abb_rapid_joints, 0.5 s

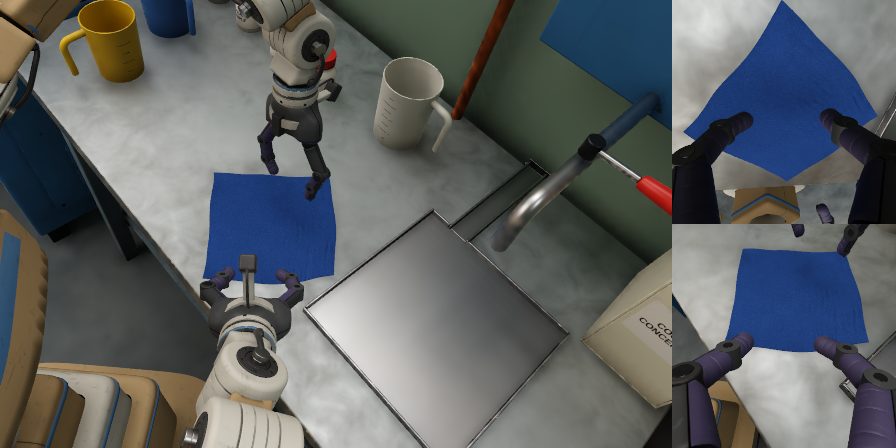R joints 76 -6 -72 78 -55 -5 157, 349 206 867, -7 79 -61, 100 8 -1, 53, tips 0 -35 146, 0 34 146. L joints -39 127 38 108 -63 27 -79, 379 377 865, 2 -16 -99, 78 -61 11, 59, tips 0 40 146, 0 -35 147. Torso joints 378. Camera 402 -98 1490, 7 54 -84, 99 5 12
T_ROB_R: MoveAbsJ [75.9,-6.2,-71.5,78.4,-55.0,-5.5,157.2], vmax, fine, tool0;
T_ROB_R: g_MoveTo 52.8;
T_ROB_R: Set_thumb [0.0,-34.9,146.1];
T_ROB_R: Set_index [0.0,34.5,146.4];
T_ROB_L: MoveAbsJ [-39.4,127.0,38.5,107.6,-63.2,26.8,-79.0], vmax, fine, tool0;
T_ROB_L: g_MoveTo 58.7;
T_ROB_L: Set_thumb [0.0,39.9,146.1];
T_ROB_L: Set_index [0.0,-35.4,147.0];
Set_torso [378.1];

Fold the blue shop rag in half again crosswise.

T_ROB_R: MoveAbsJ [76.9,-10.6,-73.2,68.1,-53.1,-1.5,152.2], vmax, fine, tool0;
T_ROB_R: g_MoveTo 52.7;
T_ROB_R: Set_thumb [0.0,-35.1,146.2];
T_ROB_R: Set_index [0.0,34.6,146.4];
T_ROB_L: MoveAbsJ [-36.6,117.9,37.2,106.3,-67.3,29.3,-65.9], vmax, fine, tool0;
T_ROB_L: g_MoveTo 52.3;
T_ROB_L: Set_thumb [0.0,34.9,146.1];
T_ROB_L: Set_index [0.0,-34.4,147.0];
